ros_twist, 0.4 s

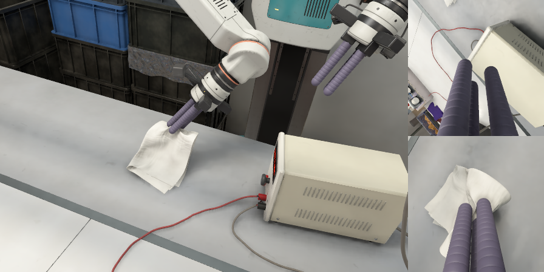R 581 -191 99, 34 -55 -76, -41 -82 41, 9. L 558 107 283, 32 -39 -87, -73 48 -48, 20. Camera 1152 67 569, -75 -24 -62, -36 93 8

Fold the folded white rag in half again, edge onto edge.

right_twist: {linear: {x: -0.123, y: 0.025, z: -0.110}, angular: {x: 0.00, y: 0.00, z: 0.00}}
right_gripper: {position: 0.005}
left_twist: {linear: {x: 0.000, y: 0.000, z: 0.000}, angular: {x: 0.00, y: 0.00, z: 0.00}}
left_gripper: {position: 0.020}
